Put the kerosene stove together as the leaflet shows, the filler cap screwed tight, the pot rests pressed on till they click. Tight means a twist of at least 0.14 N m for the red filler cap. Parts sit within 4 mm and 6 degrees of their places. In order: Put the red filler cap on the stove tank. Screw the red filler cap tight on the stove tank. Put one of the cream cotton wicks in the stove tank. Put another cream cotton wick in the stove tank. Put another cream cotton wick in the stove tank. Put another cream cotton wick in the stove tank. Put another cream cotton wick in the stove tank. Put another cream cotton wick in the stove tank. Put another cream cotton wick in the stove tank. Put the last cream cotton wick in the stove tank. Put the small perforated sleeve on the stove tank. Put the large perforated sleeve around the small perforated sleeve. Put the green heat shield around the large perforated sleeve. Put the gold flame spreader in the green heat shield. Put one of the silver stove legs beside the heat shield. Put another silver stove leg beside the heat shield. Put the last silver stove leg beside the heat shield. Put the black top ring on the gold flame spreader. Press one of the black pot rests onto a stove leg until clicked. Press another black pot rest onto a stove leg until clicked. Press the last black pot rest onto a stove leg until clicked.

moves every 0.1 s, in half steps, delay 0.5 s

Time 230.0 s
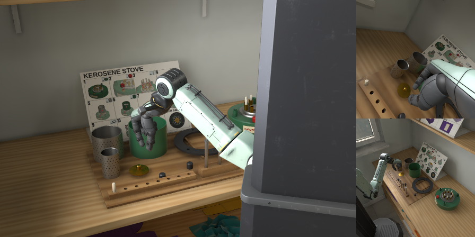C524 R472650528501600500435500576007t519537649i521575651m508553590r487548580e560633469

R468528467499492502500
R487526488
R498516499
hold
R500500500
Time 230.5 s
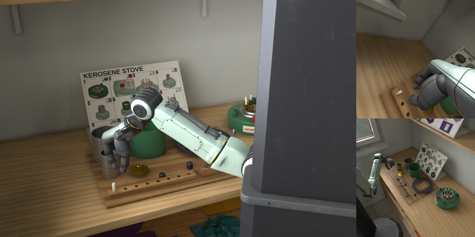C524 R453658509501600501424500565007t519537649i521575651m508553590r487548580e555632466

hold
R500504500
R501518498
R501532498
R501534498
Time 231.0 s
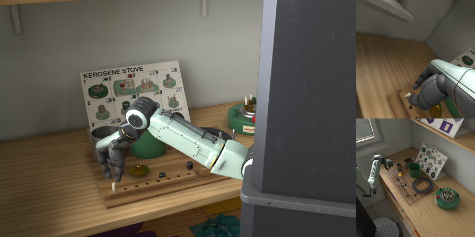C524 R450663506500600500422500563007t519537649i521575651m508553590r487548580e554632465

R501528498
R501516498
hold
hold
Rt500503500i500496500
Rt500506500i501493500
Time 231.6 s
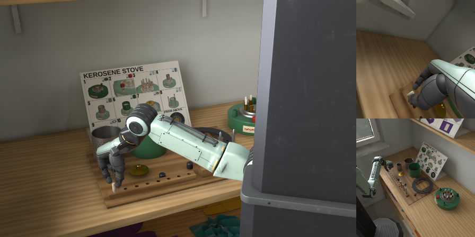C524 R450668505500600500422500563007t519537649i521575651m508553590r487548580e556633465

Rt500506500i501492500
Rt500506500i501492500
Rt500501499
Rt500505498i501494497m500500499r500500499
Rt501509497i502491496m500500496r500500497
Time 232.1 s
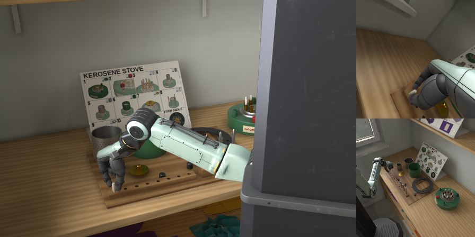C524 R450670505500600500422500563005t519539649i521573651m508553590r487548580e557633464

Rt502513496i502490496r500500496
R502496501m500500496r500500496
R500480500t501511497m500500496r500500497
R503462503t501510497i501488496m500500496r500500497
R518450518500504500500m500500496r500501497
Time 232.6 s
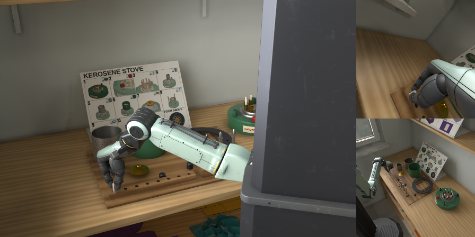C524 R450670505500600500422500563000t519542649i522566651m508553589r487549579e557633464

R539448537498510499500
R555456555498514499500i502489496m500500496r500501497
R566464566500516500500
R573468571501518498500t502510497m500501497r500501497
R573470571501518498500
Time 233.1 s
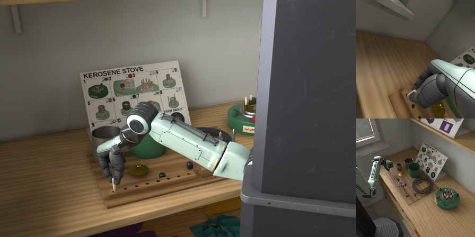C524 R451665506500600501423499564000t519544648i522567651m508553582r487549573e556633465

R573470571501518498500
R573470571501518498500m500500499r500501499
R572468573501518498500
R572468573501518498500
R572470573501520498500
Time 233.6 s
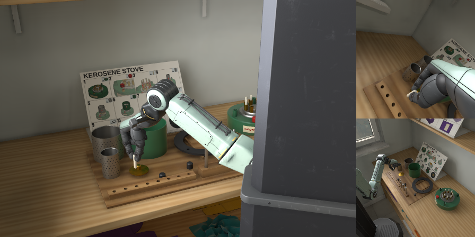C524 R468653522499600500433500574000t519543648i522567650m508554577r486550569e560633467

R573472571501520498500
R574476572501518498500
R574480573501518498500
R575486576501520498500
R575492576501520498500
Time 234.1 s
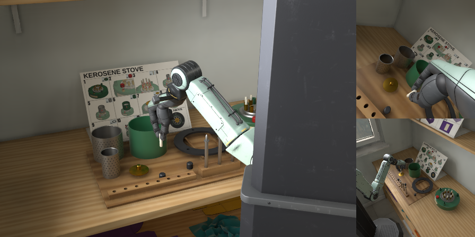C524 R488645542499600500446500584000t519543648i522567650m508554576r486552567e563633470

R575496574501518498500
R575500574503518499500
R575500574503520499500
R575500574501520498500
R575500574501520498500
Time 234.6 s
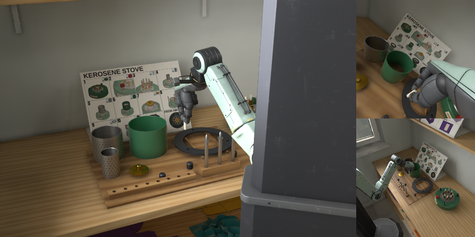C524 R508640562499600499462500593000t519543648i522567650m508554576r486552567e563632477

R575500576503518499500
R575500576503518499500
R575500574501520498500
R575498574501520498500
R575498574503520499500
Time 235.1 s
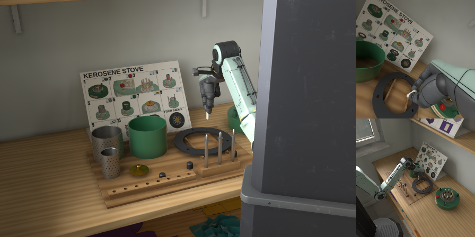C524 R529639582500600499480501598000t519543648i522567650m508554576r486552567e566630487

R575500574503520499500
R575500574503518499500
R575500574503518499500
R572500573503518499500
R562504564503518499500
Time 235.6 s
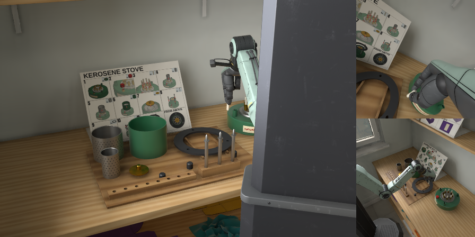C524 R550639603500600499497501600000t519543648i522567650m508554576r486552567e569626499

R550510551503514499500
R529518529503508499500
R511522511
R501518503
hold
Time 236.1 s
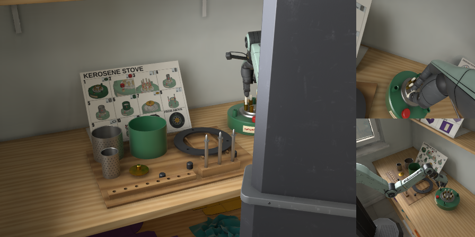C524 R571639623500600499515501599000t519543648i522567650m508554576r486552567e574619513

hold
hold
R497504501
R497510501
R500516500
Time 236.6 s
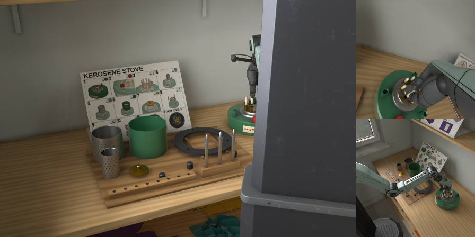C524 R577644629500600500520500598000t519543648i522567650m508554576r486552567e576616517

R500520500
R500526500
R500528500
R500526500
R499522497
R499514497
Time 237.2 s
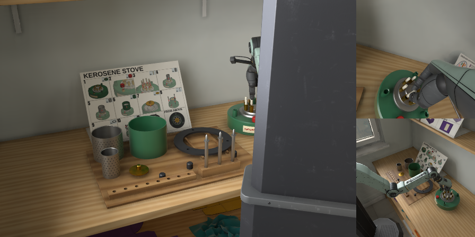C524 R576646629500600500520500598000t519543648i522567650m508554576r486552567e576616517

hold
hold
hold
Rt502505499i501495499
Rt500501500i500499500
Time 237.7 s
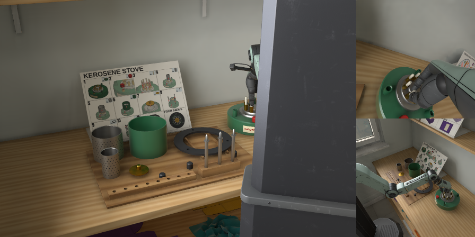C524 R576653629500600500520500598000t519543648i522567650m508554576r486552567e576618515

Rt500499500i500500499
Ri500500499
Rt500499500i500501500
Ri500501500
Rt500495500i499505500m500500501r500500501
Ri499505500m500500502r500498505
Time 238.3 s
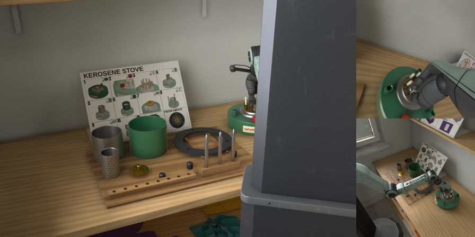C524 R576653629500600500520500598000t520543649i522568651m508554576r486552567e576618515

Rt500497500m500499508r500497508
Rt501500500m500499505r500497508
R500488500t500501500m500499508r500499506
R500468500t500501500m500500506r500500504
R483458489500496500500t500498500i500503500m500500506
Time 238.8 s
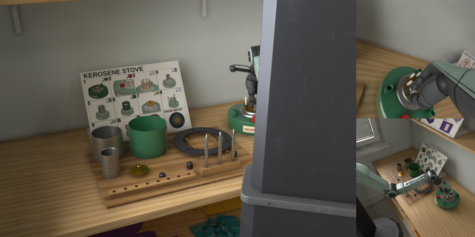C524 R576653629500600500520500598002t519540649i522570650m508554576r486552568e576618515

R455460468498492499500t500494500i499506500
R431466452498486499500t500491500i499509500
R417474444500482500500t500490500i499510499
R412484440499482502500t500489500i499511499
R410492439497482501500t500489500i499511500
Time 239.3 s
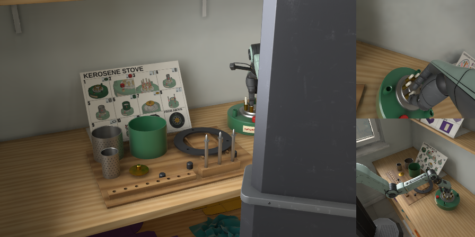C524 R576650629500600501520499598006t519538649i521574651m508552586r487548578e576617515

R408498439497482501500t500489500i499511500
R408500439497482501500t500489500i500510500
R408500439498480499500t500491500i500509500
R408502439498480499500i500505500
R408502439499482502500
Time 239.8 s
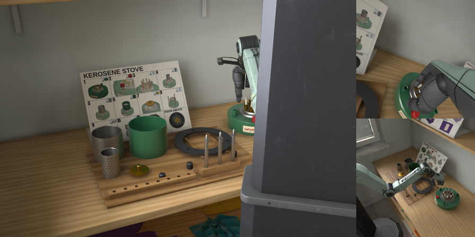C524 R558642616500600501507499600024t519526649i520587650m508552589r486548579e570622508

R409500437499482502500
R409500437497482501500
R410502439497482501500
R410500439499480502500
R408500439499480502500
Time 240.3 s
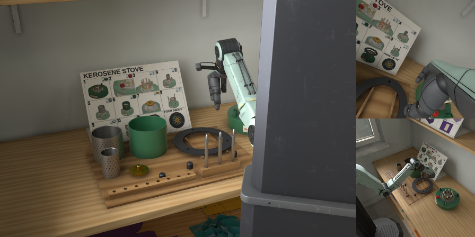C524 R533641599501600501490500599047t519511649i519602650m508552589r486548579e564626498

R409500437497482501500
R411500438497482501500
R410500439499482502500
R410500439499482502500
R410500439500480500500
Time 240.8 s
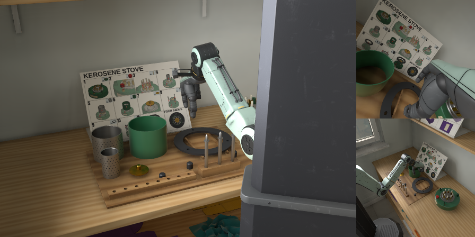C524 R508641582500600501473499596048t519510649i519602650m508552589r486548579e558628490

R410500439500480500500
R410502439499482502500
R412506440499482502500
R412514440499482502500
R414522441499482502500
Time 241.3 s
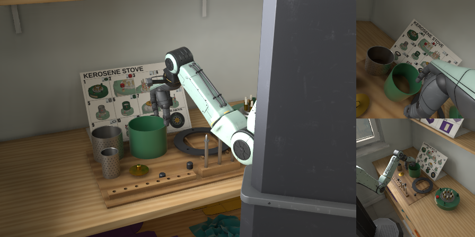C524 R483641565500600500456500590048t519510649i519602650m508552589r486548579e551628486

R422530447499484502500
R434534456499488502500
R454534470499490502500
R478532485
R495524496
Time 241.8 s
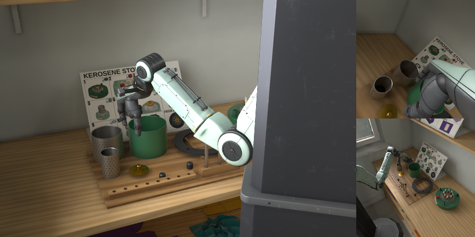C524 R458643548501600501441500581048t519510649i519602650m508552589r486548579e542625483

hold
hold
hold
hold
R503518499
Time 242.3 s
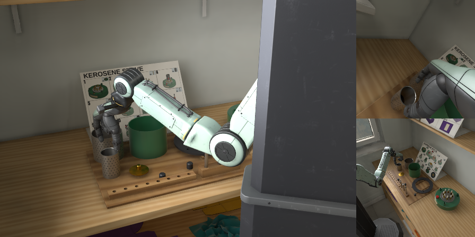C524 R442652538501600500433500574048t519510649i519602650m508552589r486548579e537624480

R503534497
R503536497
R501528498
R500516500
hold
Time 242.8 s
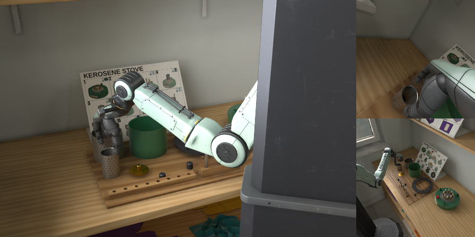C524 R442653538500600500433500574048t519510649i519602650m508552589r486548579e537624480

hold
Rt500502500i500498500
Rt500505500i500495500
Rt500505500i500495500
Rt500505500i500495500
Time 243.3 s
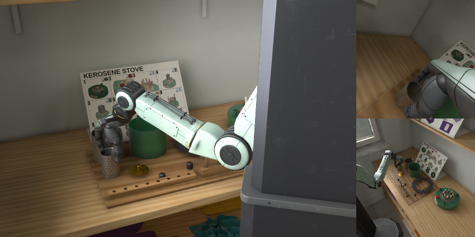C524 R443661537500600500433500574048t519510649i519602650m508552589r486548579e540626478

Rt500504500i500495500
Rt500504500i500495500
Rt500504500i500495500
Rt500500499i500499500
Rt501506499i501494499m500500499r500500499
Rt501512499i502488499m500500496r500500496
R502498501t501515498i502485498
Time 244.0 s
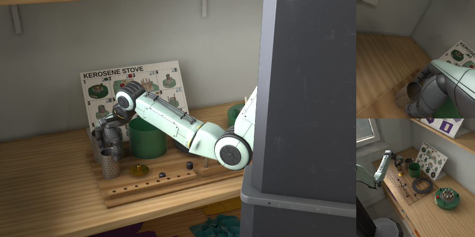C524 R443661537500600500433500574038t519516649i519595650m508552589r486548579e540626478

R506482500m500500496r500500496
R516466504500502500500t501516498i502484498m500500496r500500497
R541456510500506500500m500500496r500500497
R567454517500510500500m500500496r500501497
R580450522500514500500
R586448522498514499500m500500496r500501497
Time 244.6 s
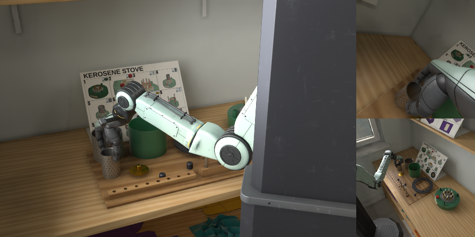C524 R443661537500600500433500574034t520519648i520592650m508553586r487548576e540626478

R588446523498514499500
R588446523499514497500m500501497r500501498
R590446524499514497500
R590446524499514497500m500501499r500502499
R588448528501514498500
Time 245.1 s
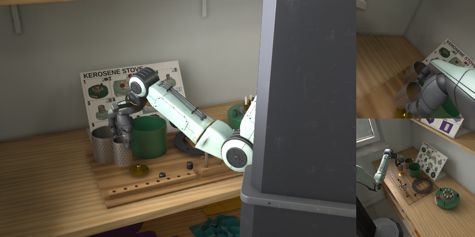C524 R456649541499600501438499579034t520519648i520592650m508553580r486549571e545628478

R588452532501514498500
R588462543499516497500
R586470553499516497500
R582482564499516497500
R579492571499518497500
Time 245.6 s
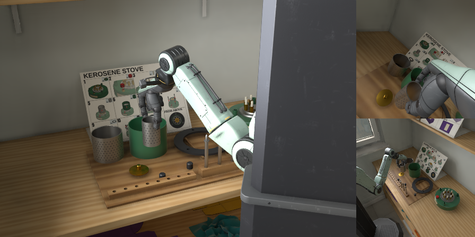C524 R480634547499600500449499586035t520519648i520592650m508554576r486551568e552630479

R577498575499518497500
R575498576501518498500
R575498576503518499500
R575500576503516499500
R575500576501516498500
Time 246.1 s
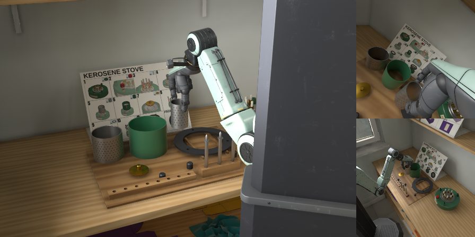C524 R504625559499600500462500592035t520519648i520592650m508554576r486552568e556629485

R573500575501518498500
R573498575503518499500
R574498573503518499500
R575498576503518499500
R575500576502516501500
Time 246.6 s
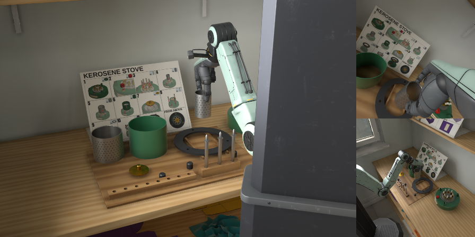C524 R525624580499600500478500597035t520519648i520592650m508554576r486552568e561627495

R575500576500516500500
R575500576503518499500
R573500575503518499500
R573498575503518499500
R573498575503518499500
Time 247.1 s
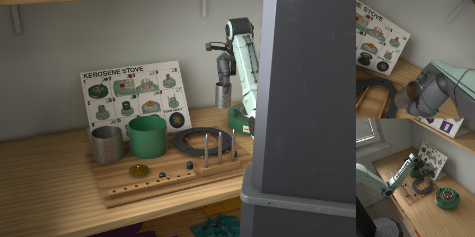C524 R545624601500600500494500600035t520519648i520592650m508554576r486552568e566622507

R571500575503516499500
R564504565503514499500
R550508551503512499500
R527518528503508499500
R511522511t502516498i501484497r500500499
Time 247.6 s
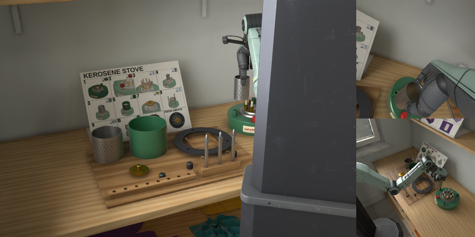C524 R566624622500600499510501599035t520519648i520592650m508554576r486552568e573614520

R501516503
hold
hold
hold
R500506500
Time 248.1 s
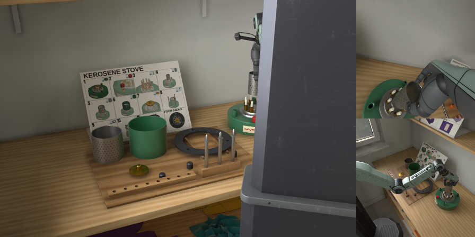C524 R581627637500600499522501598035t520519648i520592650m508554576r486552568e578606529

R499512502
R500522500
R500532500
R500544500
R501550498
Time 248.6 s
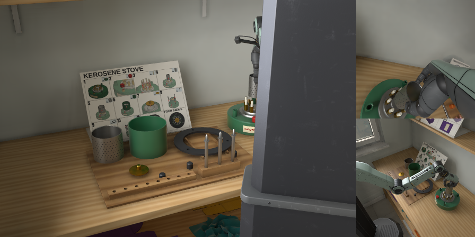C524 R582629637500600500522500598035t521518649i519591650m508554576r486552567e578607528

R501546498
R500532500
R500516500
R500504500
Rt499516498
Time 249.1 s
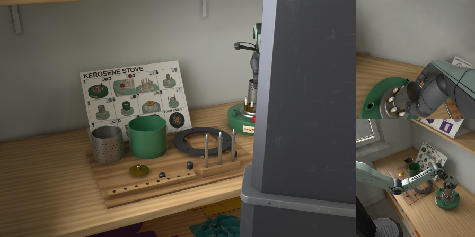C524 R581636638500600500522500598035t521518649i519591650m508554576r486552567e578609526

hold
Rt500512499i502488499
Rt501504500i501496500
Rt501500500i500501500
Rt501500500
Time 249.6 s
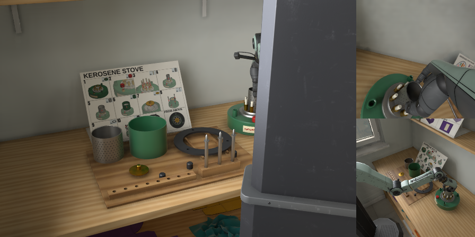C524 R582644638500600500522500598035t521518649i519591650m508554576r486552567e578610524

Rt501499500i500501500
Rt500499500
Rt500497500i500502500
Rt500493500i500507500m500499504r500498504
Rt499495500m500500507r500497507
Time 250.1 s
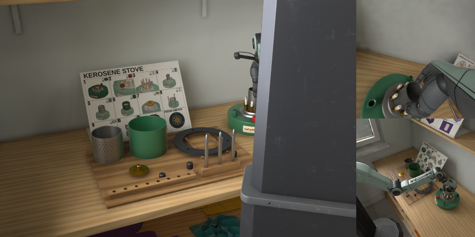C524 R582644638500600500522500598037t520517649i520593650m508554576r486552567e578610524

Rt499498500m500500507r500497508
R500498500m500500507r500499507
R500484500m500499506r500500505
R500470500m500499505r500500503
R500466500r500500502
R501474498
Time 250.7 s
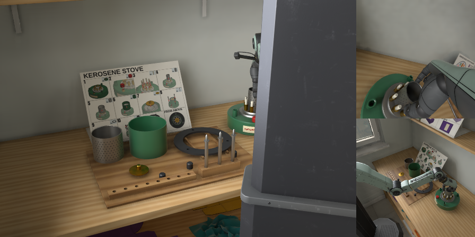C524 R582644638500600500522500598046t520511649i519599650m508553580r487550571e578610524

R501486498
hold
hold
hold
Rt500494500i500509498m499502505r500500501
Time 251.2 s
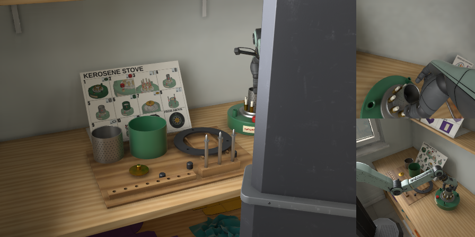C524 R582639638500600500522500598046t520511649i519601650m508552589r487548579e578609526

Rt500475498i502528493m498514526r499501515
Rt499461491i505539487m497553545r497529546
Rt499459482i507541480m498585533r496582549
Rt500470479m499585507r498600522
Rt499484486i503514490r501566498
Rt500493493i501505496m500520492r502525492
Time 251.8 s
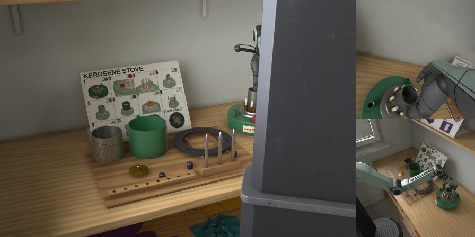C524 R582637637500600500522500598053t520507649i519607649m507553593r486548581e578609526

Rt500498498r500512494
R498500499t501502500i500496503m501498502r500504499
R485496494500498500500t501506503i500493506m501494506r500498504
R469492485500494500500t500508508i500490509m500491509r500491508
R447496476500490500500t500510509i500490509m500489509r500490509
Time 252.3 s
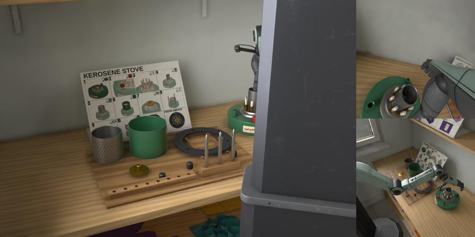C524 R582637637500600500522500598115t519457627i527654627m505653629r484646628e578609526

R426502465500488500500t500511509i500489509m500489509r500489509
R411504459500486500500t500510507i500489508m500489508r500489508
R405506457500486500500t500507504i500489507m500489507r500489507
R405506457500484500500t500504502i500494504m500494504r500494503
R406508455497484501500t500503501i500495503m500495503r500496502
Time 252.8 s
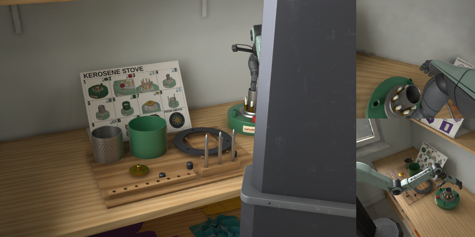C524 R577636635500600500519500598115t519463632i527647634m505648635r484647631e577610525

R406508455497484501500t500504502m500497502
R405506457499484502500t500505503
R405508457499484502500t500501500i500497502m500498501
R405506457500484500500t500501500i501499500m500499500
R406506455498484499500t500502501
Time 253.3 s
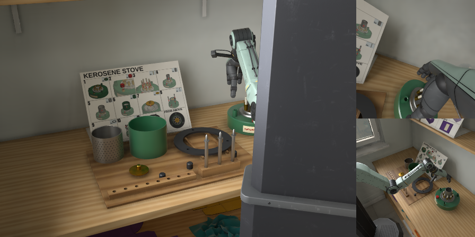C524 R552638624500600501505499600115t520476641i527632645m505633646r484632642e568616517

R406506455497484501500t500505502i500497500m500499500
R403506456499484502500t500499500i500504498m500501500
R405506457499484502500t500499500i500505497
R405506457499484502500t500500501i500507497
R405506457500484500500i500507497
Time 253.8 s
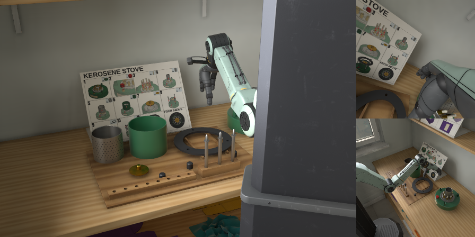C524 R526639611501600501490499600115t519481643i527627648m505629648r484630643e560619509

R406506455500484500500
R406506455499484502500i501507497
R403508456499484502500
R405506457499484502500
R406506455499484502500i500506497
